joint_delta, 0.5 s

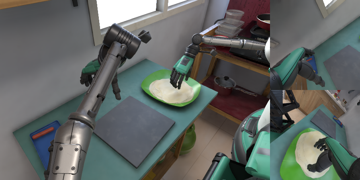R joints 64 72 -61 99 110 -75 -69, 450 -290 54, 0 -8 -100, 0 100 -8, 69, tips 15 5 124, 21 88 125, 4 90 125, -13 88 122, -28 89 109. L joints 112 55 -83 116 73 -85 61, 508 158 258, 0 0 -100, -100 0 0, 96, tips 15 12 123, 21 -106 124, 4 -106 125, -13 -107 122, -28 -104 102. Torso joints 229. Base. Camera 150 411 611, 51 -57 -65, -74 -67 0

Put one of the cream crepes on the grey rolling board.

R546439478549424487626484t500508500i500493500m500491500r500494500l500493501 L498500499500498502501500 T501 B500500500
